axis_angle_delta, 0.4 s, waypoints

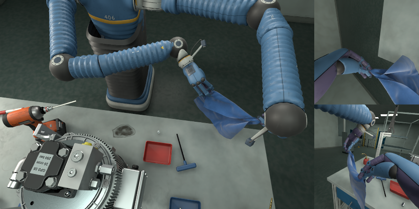R 529 564 217, 19 68 -71, 93 11 36, 0, tips 11 41 142, 23 35 139, 7 51 146, -11 42 137. L 660 745 245, -62 -8 -78, -29 -91 32, 0, tips 6 -38 142, 18 -45 143, 7 -50 147, -10 -42 138. Camera 955 380 837, -46 -5 -88, -13 99 1

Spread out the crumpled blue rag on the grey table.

right position: 0.0 0.0 0.0; gripper: 0.1; thumb: 0.7 3.1 -0.7; index: -0.4 -0.8 -0.5; middle: -0.1 -1.8 -1.0; ring: 0.0 0.1 0.0
left position: 2.9 -2.2 0.3; rotation: -0.32 0.38 0.87 15.9; thumb: 1.1 -3.1 -0.6; index: 0.0 1.7 -0.9; middle: -0.1 1.8 -1.1; ring: 0.0 -0.1 0.0
